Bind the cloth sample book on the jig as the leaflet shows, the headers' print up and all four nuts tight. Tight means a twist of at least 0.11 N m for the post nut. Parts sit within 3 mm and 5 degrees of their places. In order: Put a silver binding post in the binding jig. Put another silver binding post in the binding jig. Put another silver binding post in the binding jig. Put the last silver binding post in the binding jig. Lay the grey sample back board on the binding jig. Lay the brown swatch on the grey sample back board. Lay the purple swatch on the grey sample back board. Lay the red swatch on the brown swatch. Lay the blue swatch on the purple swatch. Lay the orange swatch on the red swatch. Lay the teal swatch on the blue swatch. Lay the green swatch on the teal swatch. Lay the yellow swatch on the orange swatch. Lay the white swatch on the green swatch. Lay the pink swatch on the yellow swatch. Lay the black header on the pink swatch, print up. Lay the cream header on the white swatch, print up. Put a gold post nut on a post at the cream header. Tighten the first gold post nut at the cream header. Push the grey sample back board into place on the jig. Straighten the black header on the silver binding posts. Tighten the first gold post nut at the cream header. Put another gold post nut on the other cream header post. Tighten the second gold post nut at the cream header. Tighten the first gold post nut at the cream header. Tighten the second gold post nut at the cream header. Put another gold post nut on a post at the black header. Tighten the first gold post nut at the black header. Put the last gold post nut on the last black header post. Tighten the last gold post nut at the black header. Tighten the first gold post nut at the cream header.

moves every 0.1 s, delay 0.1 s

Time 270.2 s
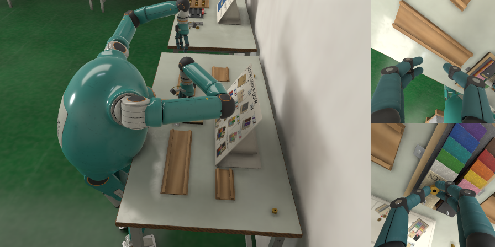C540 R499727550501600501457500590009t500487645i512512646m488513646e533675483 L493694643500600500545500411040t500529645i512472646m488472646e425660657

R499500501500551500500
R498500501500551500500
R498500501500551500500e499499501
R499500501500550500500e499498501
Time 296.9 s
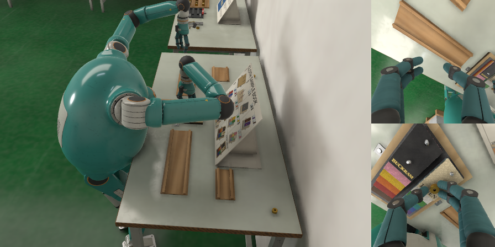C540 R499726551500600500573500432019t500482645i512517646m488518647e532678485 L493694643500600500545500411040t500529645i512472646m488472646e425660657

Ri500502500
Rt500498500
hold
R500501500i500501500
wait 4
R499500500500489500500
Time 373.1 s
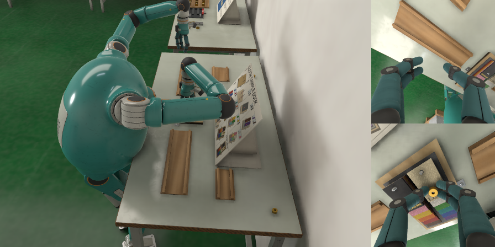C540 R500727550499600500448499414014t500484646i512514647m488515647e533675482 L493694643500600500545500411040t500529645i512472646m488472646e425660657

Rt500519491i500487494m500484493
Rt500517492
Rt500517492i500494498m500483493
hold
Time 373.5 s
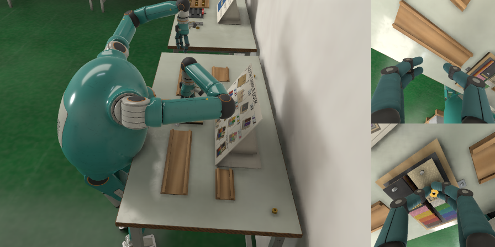C540 R500727550499600500448499414003t500488644i512503641m488514646e533675483 L493694643500600500545500411040t500529645i512472646m488472646e425660657

Rt500515493m500483493
hold
hold
R499499499500508500500
R499499498500516500500
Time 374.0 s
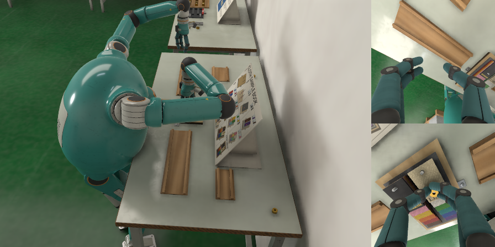C540 R500727550499600500447499415001t500488644i512501641m488514646e533675483 L493694643500600500545500411040t500529645i512472646m488472646e425660657

R498500498500524500500
R497500498500531500500
R497500498500534500500
R497500498500534500500
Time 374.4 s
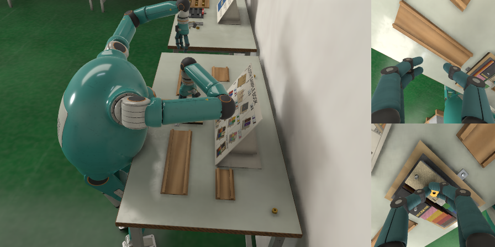C540 R500727550499600500419500442001t500488644i512500641m488514646e533676482 L493694643500600500545500411040t500529645i512472646m488472646e425660657

R497500499500528500500
R497500499500520500500
R497500499500511500500
hold
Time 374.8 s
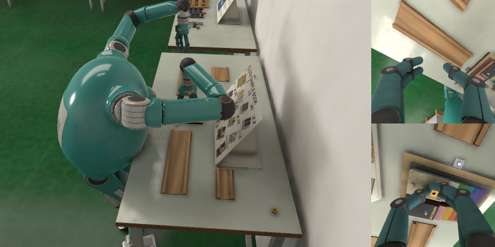C540 R500727549500600501403500475002t500488644i512500641m488514646e533676482 L493694643500600500545500411040t500529645i512472646m488472646e425660657

R498500500
hold
R498500500500502500500
R498500500500509500500
R497500500500518501500
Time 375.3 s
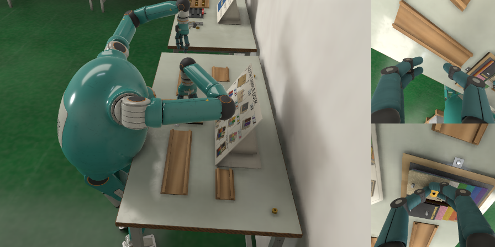C540 R500727549500600501403500477002t500488644i512500641m488514646e533676482 L493694643500600500545500411040t500529645i512472646m488472646e425660657

R497500499500528501500
R496501499500536500500m500481492
R496501499500540500500
R496500500500541500500e500499502
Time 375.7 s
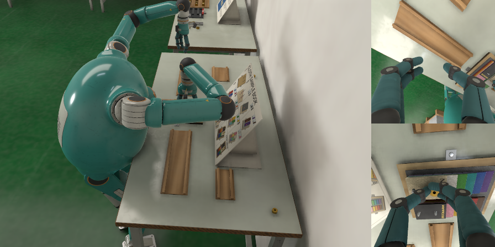C540 R499727549500600501401500516002t500488644i512499640m488514646e533677482 L494694643500600500545500411040t500529645i512472646m488472646e425660657

R497500502500541500500e500498503
R498500502500540500500
R498500502500540500500t500514494i500499500
R498500502500541500500
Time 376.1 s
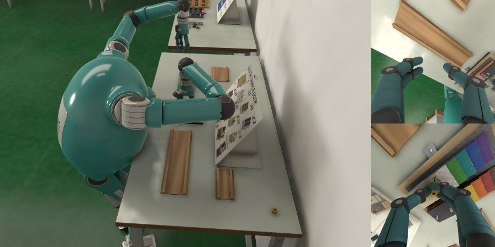C540 R498727549500600501428500569000t500489644i512500641m488513646e533677483 L493694642500600500545500411040t500529645i512472646m488472646e425661657

R498500503500541500500
R500500503500539500500t500511496m500482493
R502500502500533500500t500508497i500501501m500486494
R502500501500524499500t500507497i500502502m500487495
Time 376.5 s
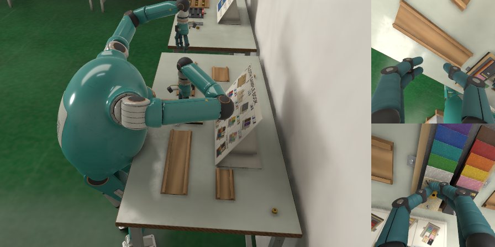C540 R497727550500600500480500598000t500491644i512500641m488512646e532678485 L493694643500600500545500411040t500529645i512472646m488472646e425660657

R501500501500513499500t500505498i500504503m500488496
R501500500t500503499i500505502m500490496
Rt500502500i500505502m500491497
Rt500501500i500505502m500492497
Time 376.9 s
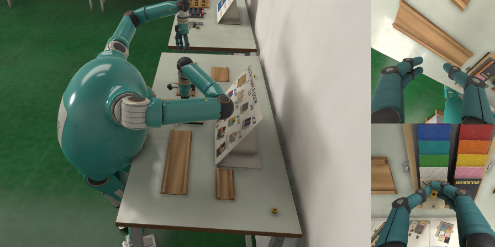C540 R497727550501600500502500600001t500490645i512503643m488513647e532678485 L493694643500600500545500411040t500529645i512472646m488472646e425660657

R501500500500501500500t500500499i500505502m500494498
R501501500500507500500t500500499m500495498
R501501500500515500500i500503501m500496499
R501500500500524500500t500502500i500501500m500493498
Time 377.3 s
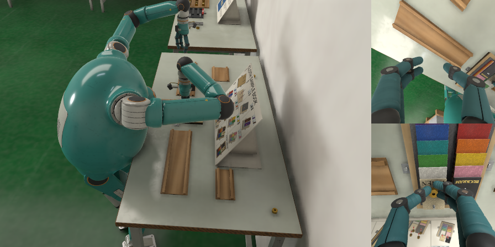C540 R497727551501600500507500600006t500488645i512509646m488513647e532678485 L493694643500600500545500411040t500529645i512472646m488472646e425660657

R501500501500530500500t500506498i500497498m500490496
R501501501500533500500t500510496i500493497m500486495
R500501501500534500500t500507497i500496498m500489496
R500500501500535500500t500504499i500499500m500492497
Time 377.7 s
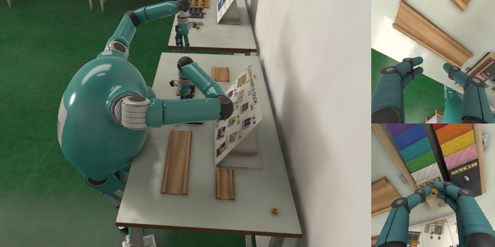C540 R498727551501600500548500588003t500489645i512507644m488512646e532679486 L493694643500600500545500411040t500529645i512472646m488472646e425660657

R500500501500535500500t500503499i500502501m500493497
R501501501500534500500m500492497e500499500
R502501500500534500500
R502501499500535500500t500503499m500489496
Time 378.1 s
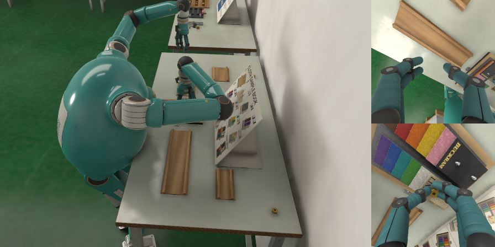C540 R498727552501600500585499552004t500489645i512506644m488514647e532680486 L493694643500600500545500411040t500529645i512472646m488472646e425660657

R501500501500534500500m500492497
R501500501500534500500e501489499
R501500500500534500500t500505498m500494498e502486498
R501500500500534500500t500504499i500501501m500495499e501494498
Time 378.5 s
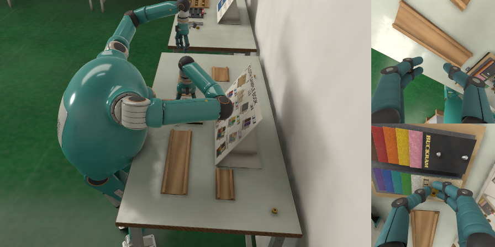C540 R499727552501600499600499503004t500489645i512506644m488512647e532678486 L493694642500600500545500411040t500529645i512472646m488472646e425660657

R501500500500533500500t500503499i500502501m500496499e500500499
R501500500500527500500e500500499
R501500500500520500500t500502499
R501500500500511500500i500502500
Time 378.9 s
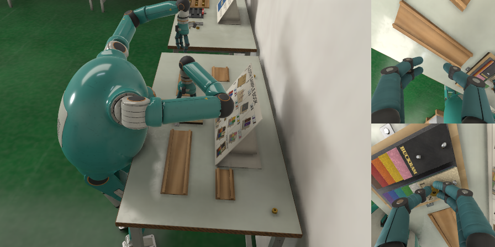C540 R499727552500600499590499457004t500489645i512508645m488513647e532677486 L493694643500600500545500411040t500529645i512472646m488472646e425660657

R500500500t500501500i500502501m500496499
hold
Rt500502499m500495498
Rt500502499m500496499
Rt500501500i500499500m500499500
